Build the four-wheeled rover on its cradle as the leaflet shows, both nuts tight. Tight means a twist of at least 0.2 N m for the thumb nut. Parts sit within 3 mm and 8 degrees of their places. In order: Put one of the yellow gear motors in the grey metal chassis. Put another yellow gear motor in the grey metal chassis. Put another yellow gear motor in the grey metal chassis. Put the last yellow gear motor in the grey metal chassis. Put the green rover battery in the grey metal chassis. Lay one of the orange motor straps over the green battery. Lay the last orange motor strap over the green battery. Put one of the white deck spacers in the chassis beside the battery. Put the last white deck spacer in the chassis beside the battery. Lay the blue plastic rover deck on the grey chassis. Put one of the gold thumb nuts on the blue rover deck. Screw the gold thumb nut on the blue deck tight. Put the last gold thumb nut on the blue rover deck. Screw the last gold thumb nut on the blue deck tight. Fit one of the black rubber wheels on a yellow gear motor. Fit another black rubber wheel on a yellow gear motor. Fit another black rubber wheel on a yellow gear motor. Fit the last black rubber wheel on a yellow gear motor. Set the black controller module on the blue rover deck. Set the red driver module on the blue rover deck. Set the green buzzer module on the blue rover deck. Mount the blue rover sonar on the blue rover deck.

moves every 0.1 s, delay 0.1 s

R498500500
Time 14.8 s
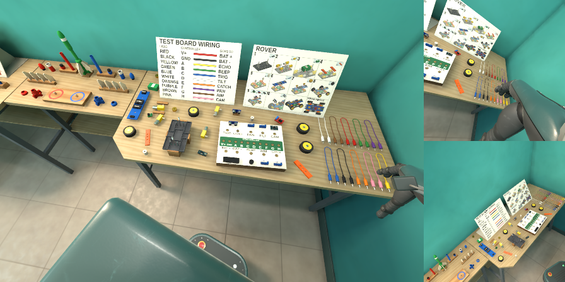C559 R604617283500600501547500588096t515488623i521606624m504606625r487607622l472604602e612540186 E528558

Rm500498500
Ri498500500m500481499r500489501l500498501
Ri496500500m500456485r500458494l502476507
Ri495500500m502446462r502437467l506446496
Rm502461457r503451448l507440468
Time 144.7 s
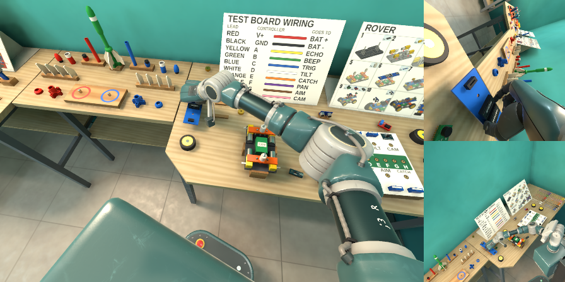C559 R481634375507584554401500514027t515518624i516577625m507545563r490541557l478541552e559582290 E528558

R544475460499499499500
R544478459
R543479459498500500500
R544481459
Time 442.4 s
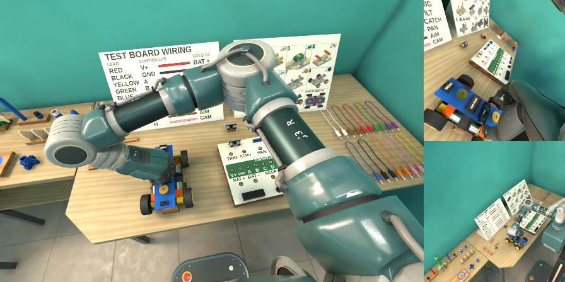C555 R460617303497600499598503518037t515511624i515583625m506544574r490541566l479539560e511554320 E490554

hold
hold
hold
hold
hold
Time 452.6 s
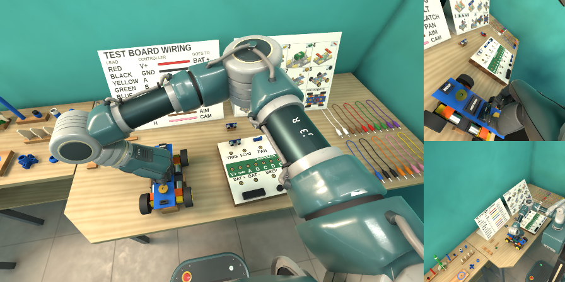C555 R461616303493600499598507516008t515531624i515563625m506544574r490540566l479539560e514552321 E490554

R500502499
R500502499
R500502499
R499502499
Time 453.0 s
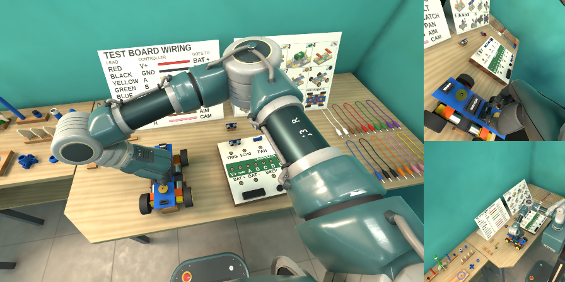C555 R461617303493600498598507516008t515531624i515563625m506544574r490540566l479539560e514553321 E490554

R499502499
R500502499
hold
R501501499
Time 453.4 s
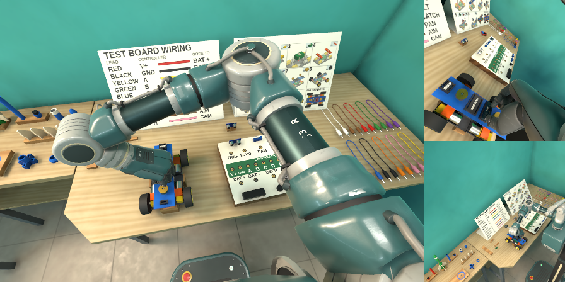C555 R461618303493600498598507516008t515530624i515563625m506544574r490540566l479539560e514553321 E490554

hold
R501502499
hold
R500500499
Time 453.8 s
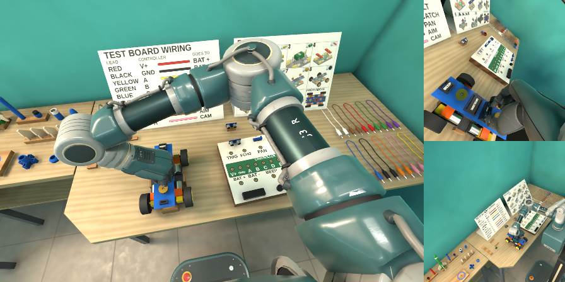C555 R462618303493600499598507516009t515530625i515563625m506544574r490540566l479539560e515554321 E490554

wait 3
Rt500502499
hold
Rt500501500
hold
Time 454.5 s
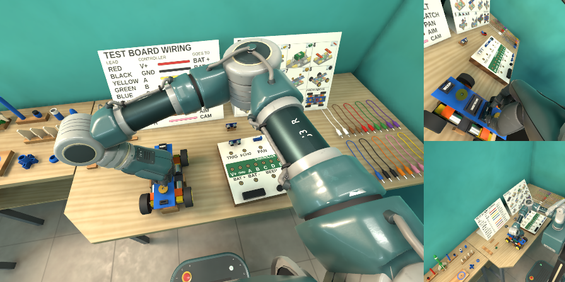C555 R462618303493600498598507516008t515530624i515563625m506544574r490540566l479539560e515554321 E490554

R500501499
hold
R501501499t501502500
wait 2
R501501499
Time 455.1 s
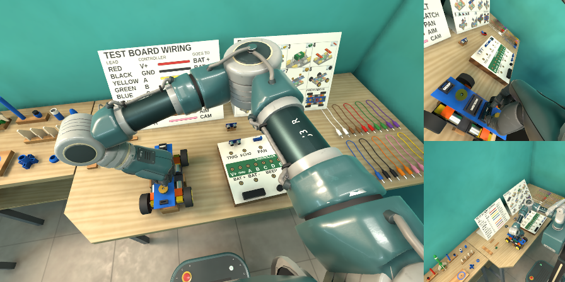C555 R462618303493600498598507516009t515530625i515563625m506544574r490540566l479539560e515554321 E490554

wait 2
R501502499t500503499
hold
R501501499
Rt500504499
R501501499
hold
R501502499t500505499
R501503499
hold
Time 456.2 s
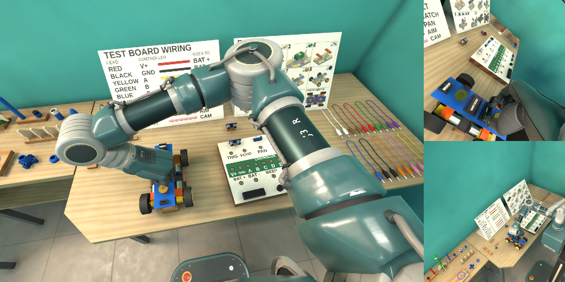C555 R462618303493600499598508516009t515529625i515563625m506544574r490540566l479539560e515554321 E490554

R502504499
Rt500506499
hold
hold
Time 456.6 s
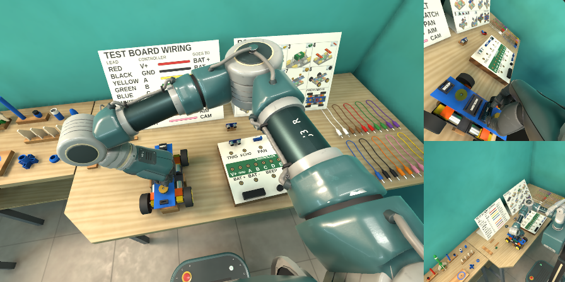C555 R462618303492600499598508516009t515529625i515563625m506544574r490540566l479539560e515554322 E490554

hold
R502504499t501507498
Rt501508498
hold
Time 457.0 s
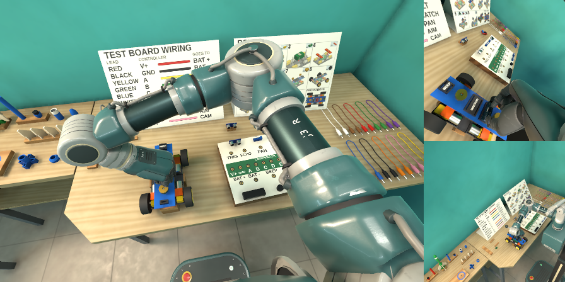C555 R462619303492600498598508516010t514529625i515563625m506544574r490540566l479539560e516554322 E490554

hold
R502503500t501509498
R501505500
R501506499t502510498
R501507499
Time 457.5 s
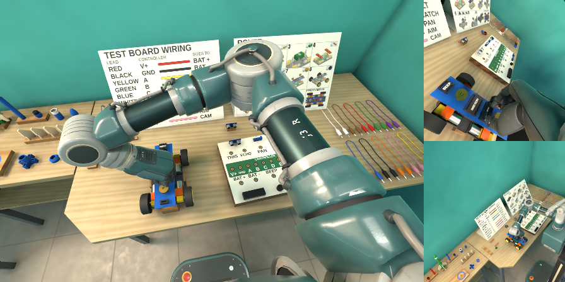C555 R462619303492600499598508516009t514529624i515563625m506544574r490540566l479539560e515554322 E490554

hold
R501507500t502510498i500500501
R501506499
R501507499
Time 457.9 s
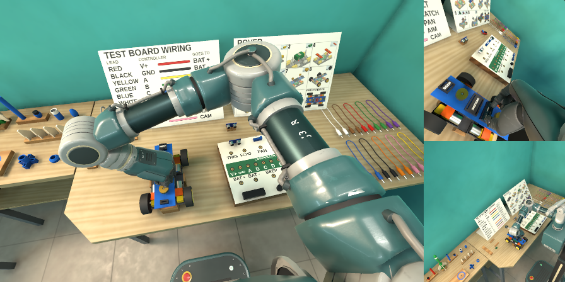C555 R462620303493600499598507516009t515529625i515563625m506544574r490540566l479539560e515555322 E490554

hold
R501508499t502511497
hold
Rt502512497
Ri500501500
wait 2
Rt502513497
hold
R501506499t502509497i500505500
R501500499t502502498i500511500
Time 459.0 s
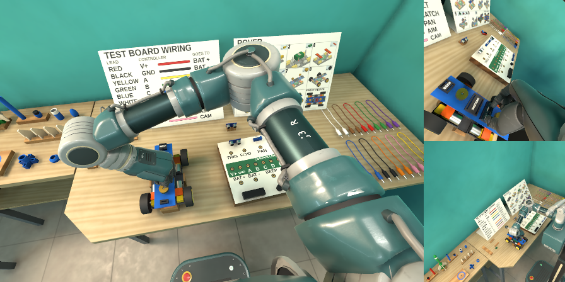C555 R462620304493600499598507516009t515530625i515563625m506544574r490540566l479539560e515555322 E490554

R506492502500504500500t501494499i499519500
R521484512500515500500t501486499i500524499e522473504
R535482521500526500500t500484500i500511499e534460504
R543489526500534499500t499488501i500501500e548476505
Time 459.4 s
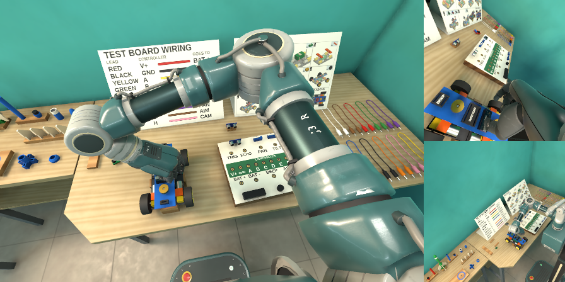C555 R468616307493600500600507502029t516521623i515585625m506543574r490540566l479539560e519550322 E490554

R546498528499538499500t499493501i500496501e551495504
R544504528499539499500
R542505526500539499500
R539505524500539499500
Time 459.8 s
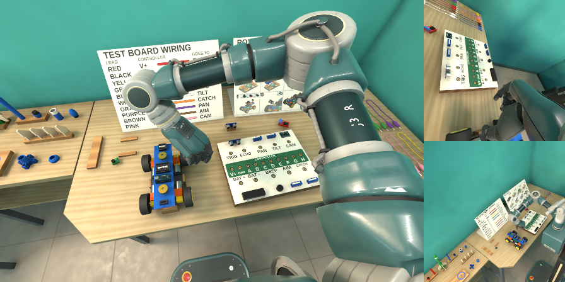C555 R486615319494600502586506449037t515511624i515583625m506543574r490540566l479539560e539544323 E490554

R537505523499539499500e542506494
R536506523499538499500e539505492
R535506523499538499500e540505489
R535506522499539499500
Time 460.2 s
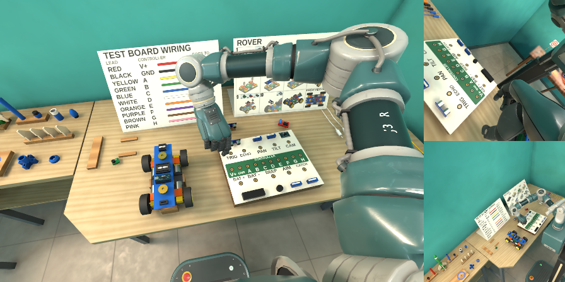C555 R503618330497600503543504410037t515511624i515583625m506543574r490540566l479539560e559547321 E490554

R535506522500539499500
R534506522500538499500
R534507521500538500500
R533507521500539500500
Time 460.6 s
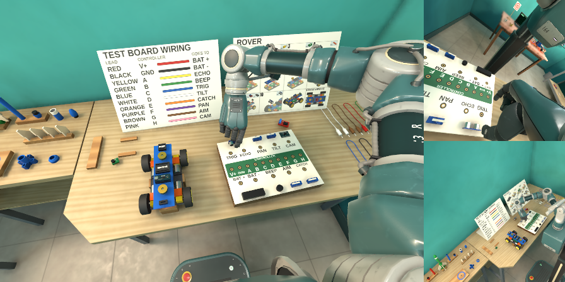C555 R518620340500600503487503401037t515511624i515583625m506543574r490540566l479539560e575551315 E490554

R534507522499539500500
R534508522499538500500e526507481
R535508522500538500500e526504481
R536508522500539500500e524504480
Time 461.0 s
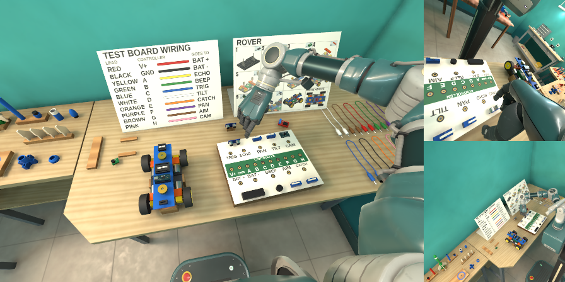C555 R532624350501600501435501424037t515511624i515583625m506543574r490540566l479539560e588555307 E490554

R537509523500539500500e521506481
R538510524500539500500e519504482
R539511525501538500500
R541512526501538500500
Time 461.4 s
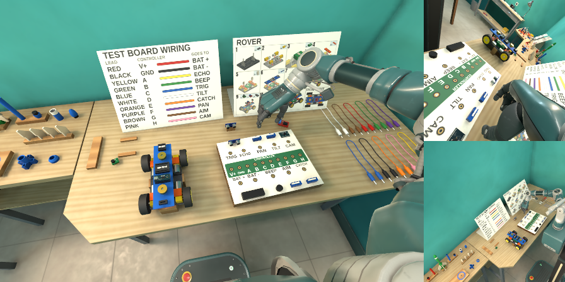C555 R549628360501600499404500473037t515511624i515583625m506543574r490540566l479539560e597556299 E490554

R543514527501538500500
R543519527500537500500
R537520524501532500500e502509498
R520517513501518500500e499506500
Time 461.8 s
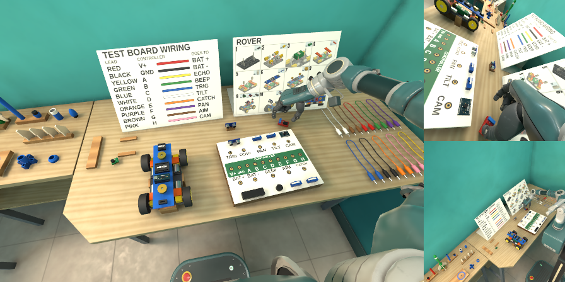C555 R567635372499600498404500528037t515511624i515583625m506543574r490540566l479539560e601559293 E490554

R505511503501506499500
R498506499501501499500
hold
hold
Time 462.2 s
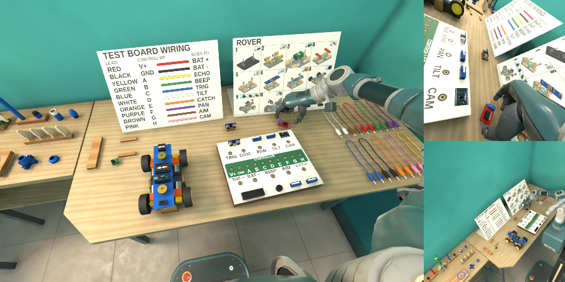C555 R571640375500600499408500539037t515511624i515583625m506543574r490540566l479539560e602561293 E490554

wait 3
R498498499
R497498499
hold
hold
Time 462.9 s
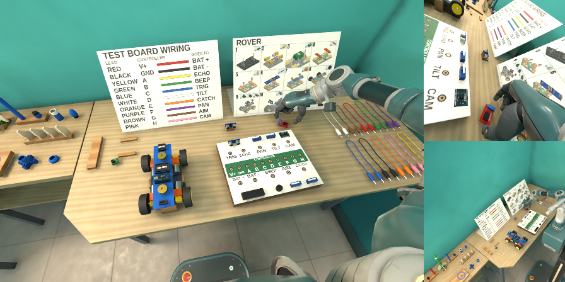C555 R570640375500600499408500538037t515511624i515583625m506543574r490540566l479539560e602561293 E490554

hold
R500504501
R501509503
R501513504501500500500
R501514503
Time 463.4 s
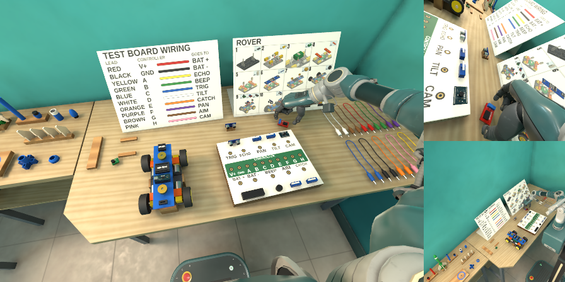C555 R571642376500600499408500538037t515511624i515583625m506543574r490540566l479539560e600563294 E490554

R500512501
R499507499
R499503498
hold
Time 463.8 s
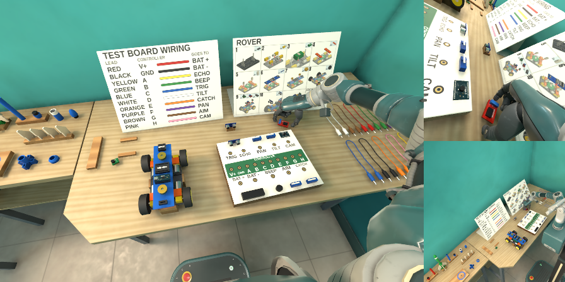C555 R571647377500600500408500538037t515511624i515583625m506543574r490540566l479539560e599566296 E490554

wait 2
R499499499
R499501499501500499500
R499503499
R499503498
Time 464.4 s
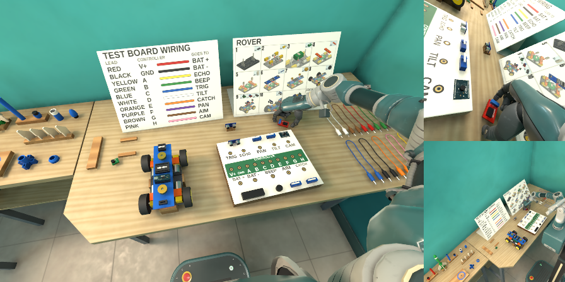C555 R571648377500600501408500538037t515511624i515583625m506543574r490540566l479539560e599566296 E490554

R499499499
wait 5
Rt500501500i500499500
R499498498t500505500i500495500
R499497498500501500500
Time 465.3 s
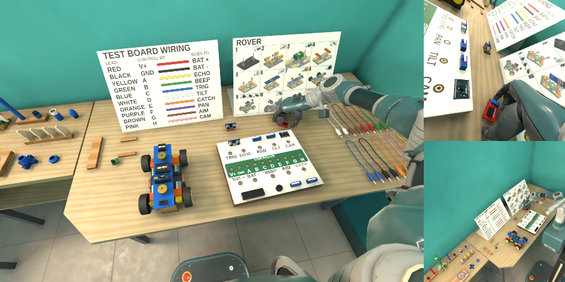C555 R571648377500600501408500538036t515512624i515582625m506543574r490540566l479539560e599566296 E490554

R499497499t500505500i500495500
Rt500504500i500495500
Rt500504500i500495500
Rt500504500i500495500
